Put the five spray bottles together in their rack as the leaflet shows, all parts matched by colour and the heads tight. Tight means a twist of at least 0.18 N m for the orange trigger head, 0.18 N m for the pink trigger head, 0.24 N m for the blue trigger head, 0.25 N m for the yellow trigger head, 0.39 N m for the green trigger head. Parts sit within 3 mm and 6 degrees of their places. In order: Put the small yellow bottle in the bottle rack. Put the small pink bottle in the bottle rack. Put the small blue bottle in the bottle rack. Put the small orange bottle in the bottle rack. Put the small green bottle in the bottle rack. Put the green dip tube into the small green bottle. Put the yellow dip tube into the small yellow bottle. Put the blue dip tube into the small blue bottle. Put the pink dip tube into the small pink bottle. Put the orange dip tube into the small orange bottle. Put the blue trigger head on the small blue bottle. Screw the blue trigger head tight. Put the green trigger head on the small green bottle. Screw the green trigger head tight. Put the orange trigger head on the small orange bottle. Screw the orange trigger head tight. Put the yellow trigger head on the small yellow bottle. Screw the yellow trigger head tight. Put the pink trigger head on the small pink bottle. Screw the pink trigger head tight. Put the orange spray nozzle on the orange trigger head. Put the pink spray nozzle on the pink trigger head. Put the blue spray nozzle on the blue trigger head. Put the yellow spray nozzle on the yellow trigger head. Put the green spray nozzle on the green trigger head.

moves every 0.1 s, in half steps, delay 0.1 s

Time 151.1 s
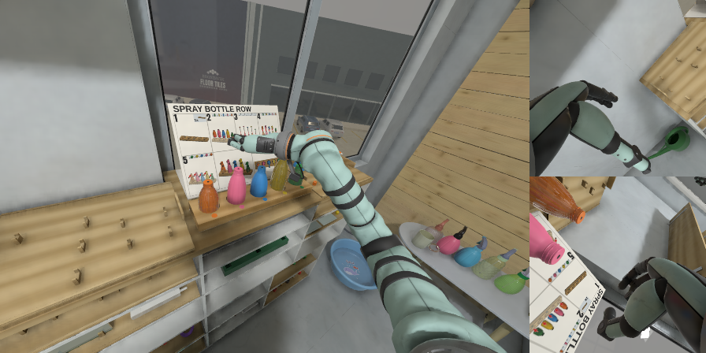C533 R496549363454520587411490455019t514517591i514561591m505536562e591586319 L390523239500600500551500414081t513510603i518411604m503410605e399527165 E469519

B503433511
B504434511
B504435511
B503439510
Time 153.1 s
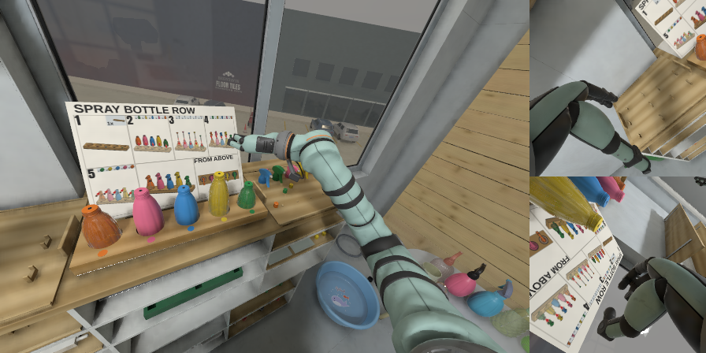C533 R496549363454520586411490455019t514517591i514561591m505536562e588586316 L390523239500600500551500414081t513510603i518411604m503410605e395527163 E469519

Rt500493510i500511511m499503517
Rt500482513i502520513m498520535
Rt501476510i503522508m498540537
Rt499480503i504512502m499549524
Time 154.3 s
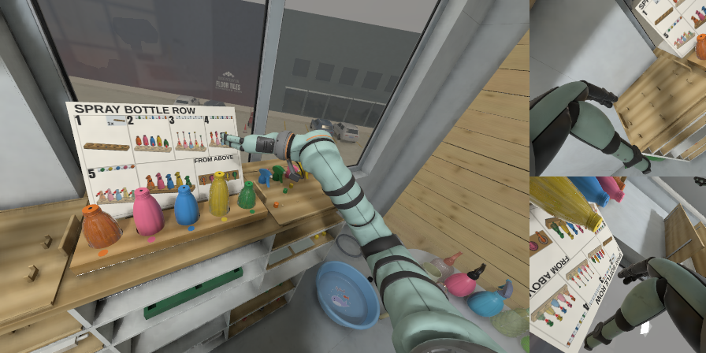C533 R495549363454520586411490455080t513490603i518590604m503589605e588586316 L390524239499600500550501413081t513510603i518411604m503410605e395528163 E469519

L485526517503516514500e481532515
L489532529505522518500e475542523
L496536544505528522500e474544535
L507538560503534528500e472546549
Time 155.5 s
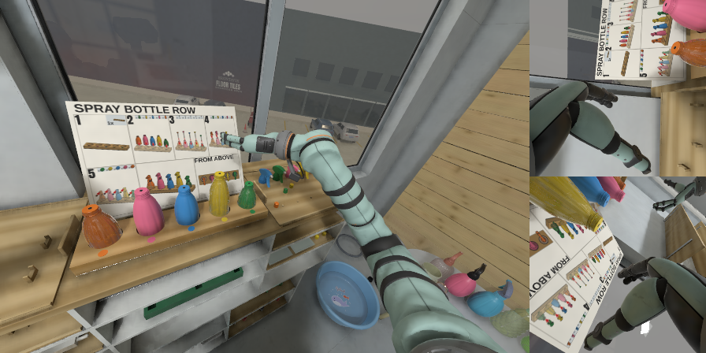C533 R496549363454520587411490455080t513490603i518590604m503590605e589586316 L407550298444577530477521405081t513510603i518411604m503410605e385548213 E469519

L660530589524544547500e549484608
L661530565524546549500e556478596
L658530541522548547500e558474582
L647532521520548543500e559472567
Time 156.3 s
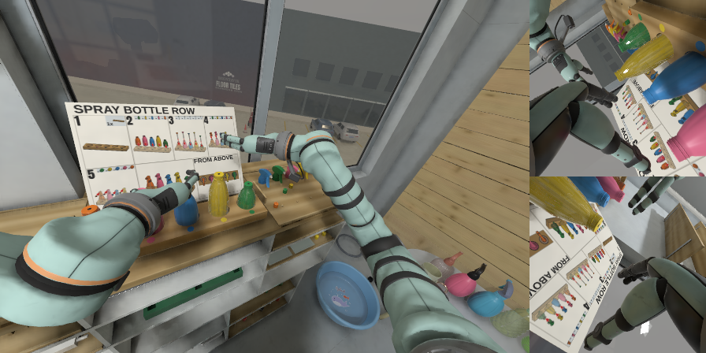C533 R496549363454520587411490455080t513490603i518590604m503590605e588586316 L465563324445524580418505442081t513510603i518411604m503410605e405537245 E469519

L530520499502514508500e519496513
L512510497500508504500e506498504
L504502496e502502502
hold
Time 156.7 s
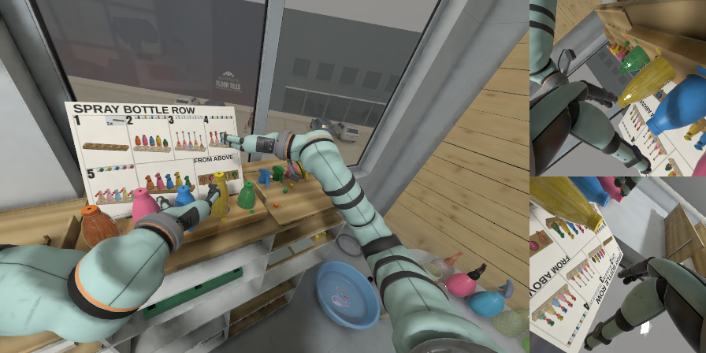C533 R496549363454520586411490455080t513490603i518590604m503590605e588586316 L473568325452517586412499452081t513510603i518411604m503410605e409536248 E469519

hold
hold
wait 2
L498494494
hold
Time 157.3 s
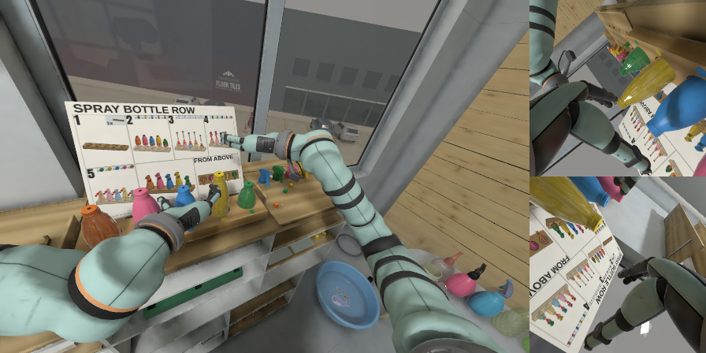C533 R496549363454520586411490455080t513490603i518590604m503590605e588586316 L473568325453518586412500452081t513510603i518411604m503410605e409536248 E469519

hold
R500498498498502500500i500498501m500499500 Lm500501500
R502500500490508502500t500506501i500491501m500493500 L500510498t500494501i500506501m500506500
R504502504480518507500t500511501i500485501m500488500 L498526498t500489501i500511501m500512500
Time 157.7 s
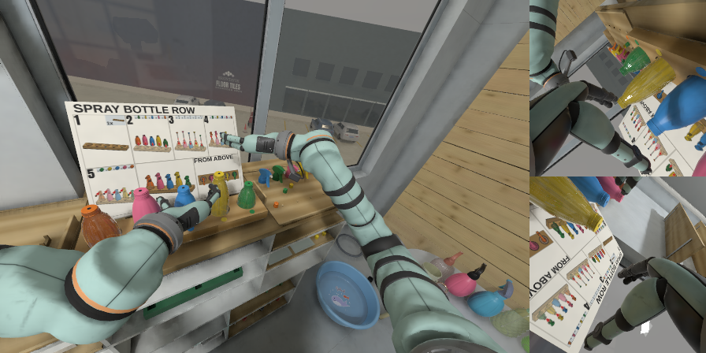C533 R496549363455521587411489457080t513490603i518588605m503589605e588586316 L473568324453518586412500452081t513510603i518411604m503411605e409537248 E469519

R506506510466530510500t500514501i500487500m500487500 L498546500502500500500t500486503i500509502m500506500
R509510514456536512500t499513500i500489500m500487500 L498558500t500498500i500501500m500501500e503548512
R511510514455540514500t499512500i500488500m500488500e471492515 L498550500t500498500i500502500m500503500e502538510
R511510514453542514500t500512500i500489500m500488500 L498534498t500483500i500512501m500508500e502528506
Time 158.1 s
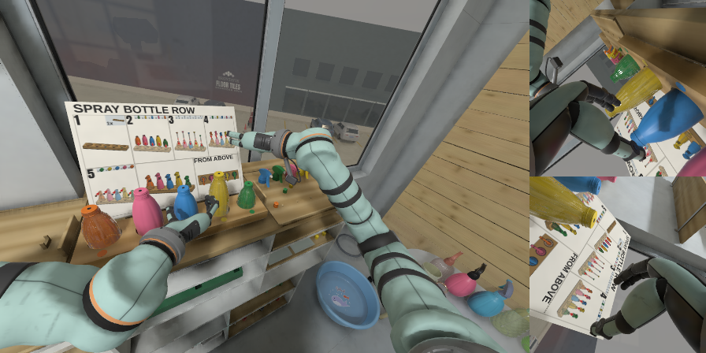C533 R498552366473543586405474483054t513505605i518571605m503573605e584584318 L473579325453517586412500452068t513500605i518420606m503419605e409546250 E469519

R511510516453542514500t500504500i500499500m500499500 L498516498500500498500t500502499i500499499m500502500
R511510518453542514500t501506500i500498500m500499500 Lt500497500i500501500m500502500
R513510517453540514500t500502500i500498500m500496500 Lt500507499i500496499m500498500
R513512515453540514500t500504500m500495500
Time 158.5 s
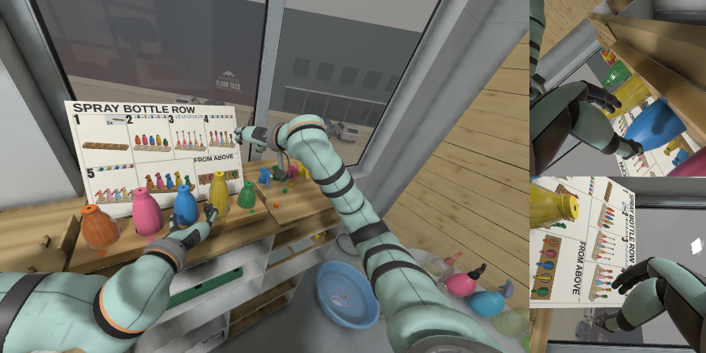C533 R501556370493572569409467525039t513514605i518565605m503567605e579578322 L473582325453517586412501452059t513495605i518424606m504423605e409547251 E469519

R513512517453542514500t500501500m500499500 L500498496m500499500
R513510519453542514500t500506499i500495499m500499500
R513512519453540514500t500501500i500499500
R513512517453540514500i500501500
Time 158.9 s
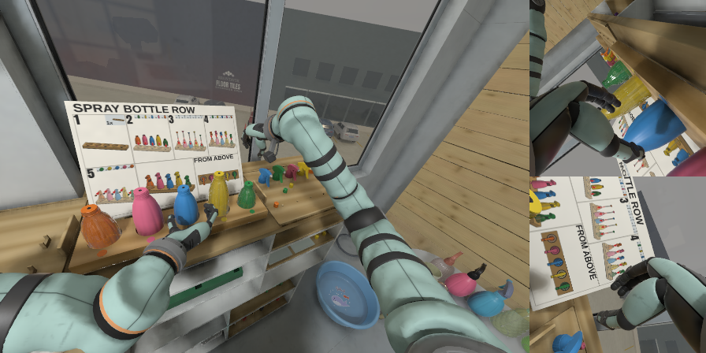C533 R504561374503592538426477563031t513518604i518560605m503563605e574571325 L473583325453517586412501452063t513498605i518423606m504422605e409547251 E469519

R515514519455542514500
R517514519461544514500
R517516517475548515500e484494503
R517518517489554515500e490504500
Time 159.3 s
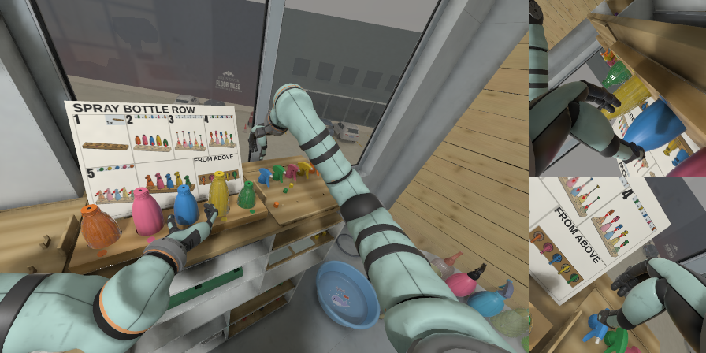C533 R508565379501600505453496588033t513517605i518562605m503562605e570566326 L473583325453517586412501452063t513498605i518423606m504422605e409547250 E469519

R519518515499560512500e496506500
R519520515502562510500
R517520517504564510500
R517520515504564510500
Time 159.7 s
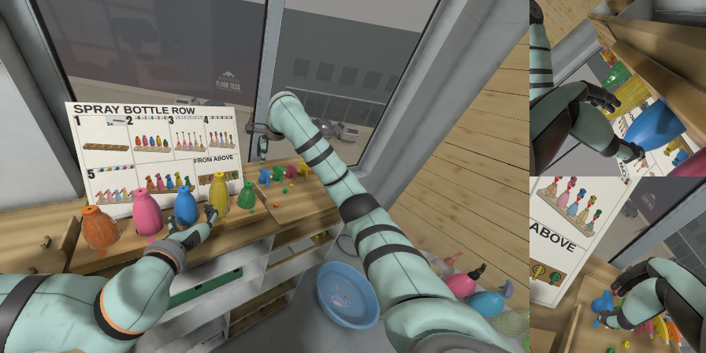C533 R511570383494600503492497600033t513517605i518562605m503562605e570567326 L473583325453517586412501452063t513498605i518423606m504422605e409548251 E469519

R519520515504564510500
R519518515504562510500
R517518515504562510500
R517520515504564510500
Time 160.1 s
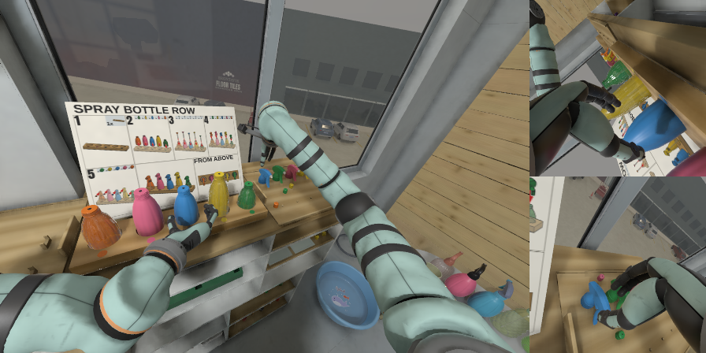C533 R515576388488599510546496589033t513517605i518562605m503562605e566567327 L473583325453517586412501452063t513498605i518423606m504422605e409548251 E469519

R517520513504564508500
R515518513504560508500
R510514510504550508500
R508508506504536506500
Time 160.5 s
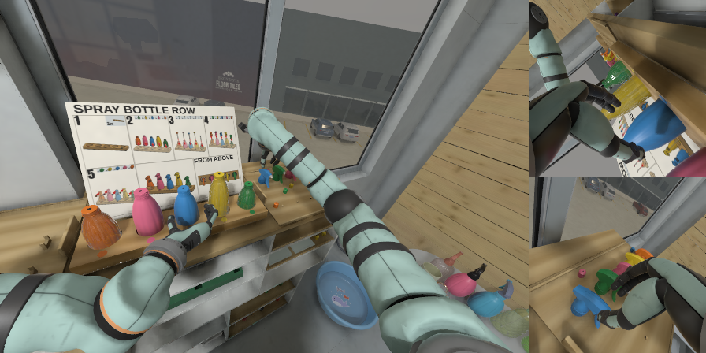C533 R519581393488598518581499559033t513517605i518562605m503562605e559567327 L473583325453517586412501452063t513498605i518423606m504422605e409548251 E469519

R506502500502518502500
hold
hold
hold
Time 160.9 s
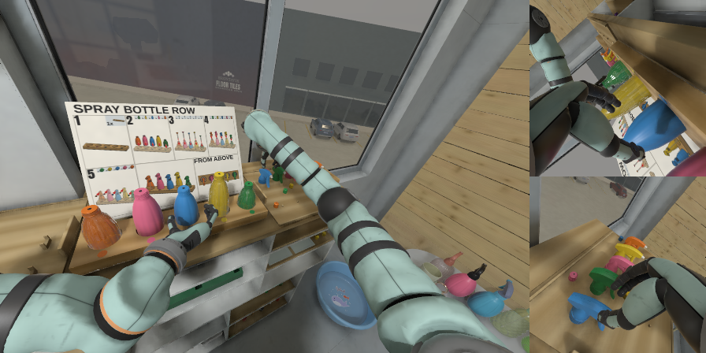C533 R520582394488597521588500548033t513517605i518562605m503562605e557566327 L473583325453517586412501452063t513498605i518423606m504422605e409548251 E469519

hold
hold
R498496492
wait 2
R500494494
hold
R500500496 L496498504
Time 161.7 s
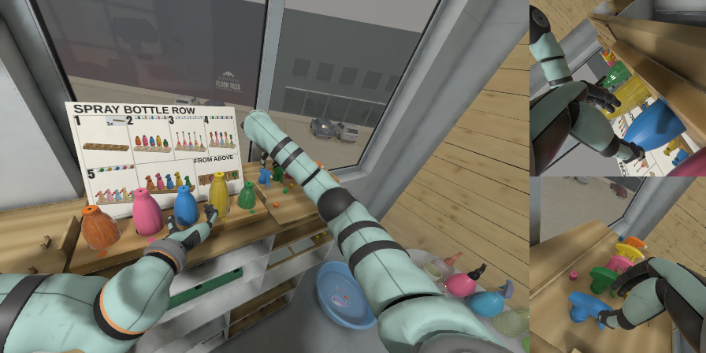C533 R519582394488597521587500549033t513517605i518562605m503562605e557566327 L473583325453517586412501452063t513498605i518423606m504422605e409548251 E469519

R498512498502502500500 L491500516
R494524498 L483502529
R492534500 L478506539500500502500
R494534502t500502500i500499500 L478506537t500499500m500501500
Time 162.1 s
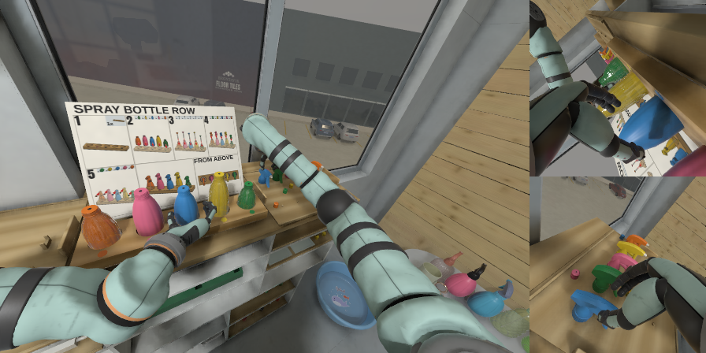C533 R519586394488597521588500548033t513517605i518562605m503562605e557568327 L471584329453517586412501452063t513498605i518423606m504422605e409548250 E469519

R496524500t500507499i500496500m500498500 L483502527t500494500i500504500m500502500e502498502
R498510498t500505500i500495500m500495500 L491498514t500496500m500505500e506496504
Rt500504500i500495500 L498498504t500496500i500504500m500505500
Rt500503500i500495500m500495500 L500496498t500496500i500504500m500505500
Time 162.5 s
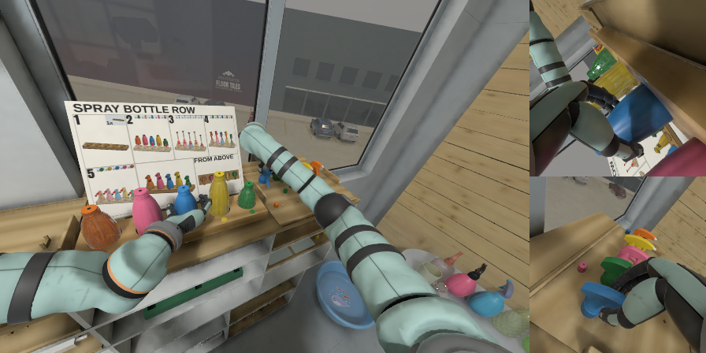C533 R518592395489597521588500548024t513522604i518558605m503559605e557570326 L467585336453517586412500452056t513494605i518426606m504426605e409547251 E469519

Rt500504500i500495500m500495500 Li500504500m500505500
Ri500495500m500495500 Lt500496500i500504500m500505500
Rt500503500i500495500m500495500 Lt500497500i500504500m500505500
Rt500504500i500495500m500495500 Lt500501500i500499500m500505500
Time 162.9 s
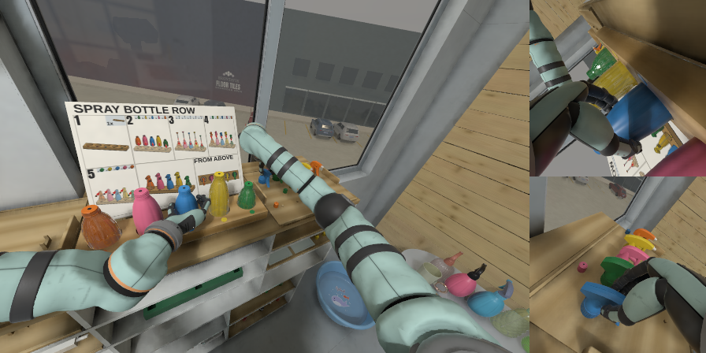C533 R518592395489597521588500548015t513525604i518553605m503553605e556571326 L467585336453517586412500452048t513491605i518430606m504432605e409547251 E469519

Rt499500500i500499500m500495500 Lt500502500i500499500m500505500
Rt500502499i500498499m500500499 Lm500505500
Rt501509497i499494498m500499499 Lt500499500m500500499
Rt501516495i499490497m500497498 Lt500492499i500504499m500501499
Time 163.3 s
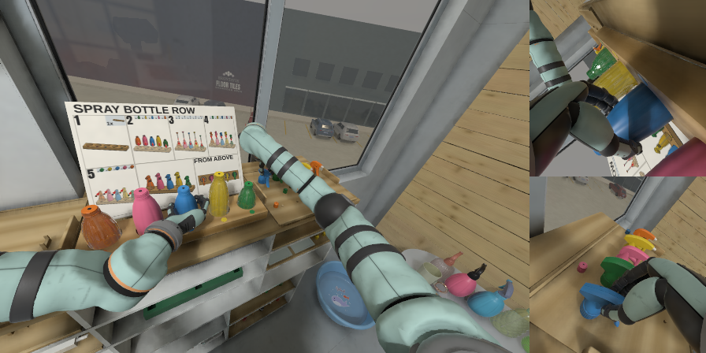C533 R518592395488597522588500548013t513525605i518551606m503550605e556571326 L467585336453517586412500452048t513493605i518429606m504436606e409547251 E469519

Rt501517494i499489496m500495498 Lt501485499i500508499m500503499
Rt501515495 Lt501483498i500510499m500505499
Lm500506499
R500492494t502515495m501495498 Lt501484498i500512499m500508499
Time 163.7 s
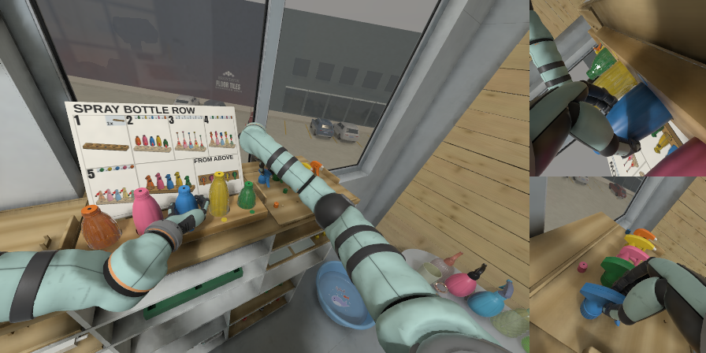C533 R518592395489597522588500548010t513527604i517550605m503551605e556571326 L467585336453517586412500452043t512489604i518431605m503436605e409547251 E469519

R500482494
R500464494
R502444492 Lt502483498
R501428488500498500500
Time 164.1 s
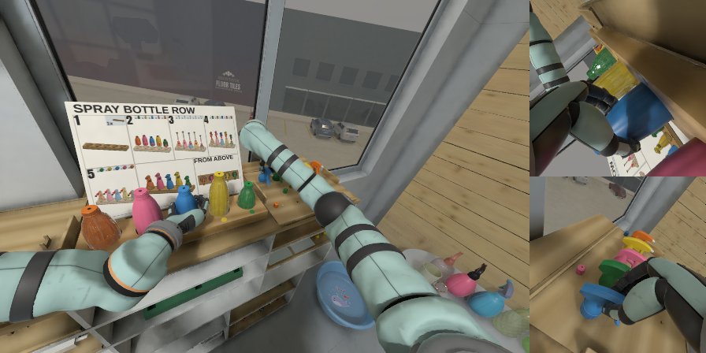C533 R518587395488597522588500548010t513527604i517550605m504551605e556568327 L467585336453517586412500452043t512490605i518432605m503437605e409547251 E469519

R501418484500492500500e500460504
R497414478500478500500e518448505
R489418474500462500500e532452501
R485422475500448500500e534458498
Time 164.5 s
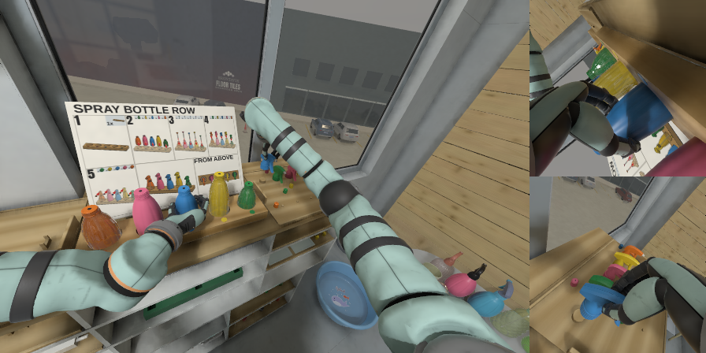C533 R518572393487597521583500555010t513527604i517550605m504551605e558560328 L467585336453517586412500452043t512490605i518432605m503437605e409547251 E469519

R481426475500440500500e528470497
R473436473500436500500
R465448470500436502500
R458466462498436502500
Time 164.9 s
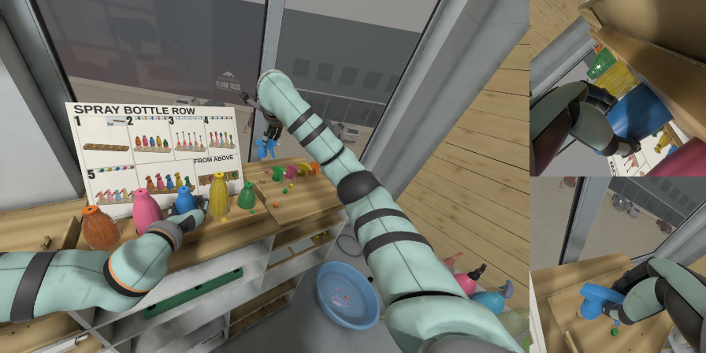C533 R513557388480597513552499585010t513527604i517550605m504551605e565553328 L466585336453517586412500452043t513490605i518432605m503437605e409547251 E469519

R450482454498434500500
R444492450500434500500
R442496449500436502500
R444498448498436502500e476530503
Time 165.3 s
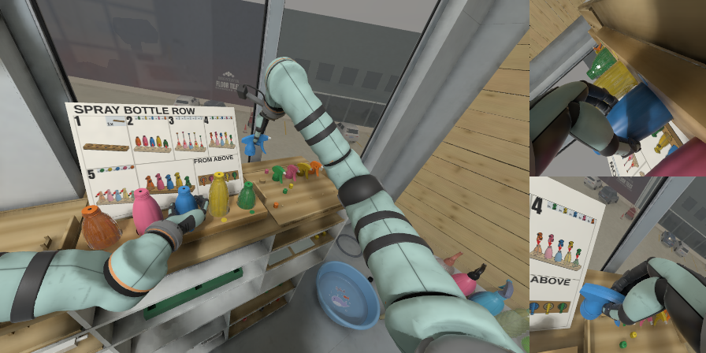C533 R501552376476597500498499600010t513527604i517550605m504550605e565557328 L467585336453517586412500452043t512490605i518432605m503437605e409547251 E469519

R444498450498436500500
R446498454498436500500
R450498456500434502500
R452498458498434502500
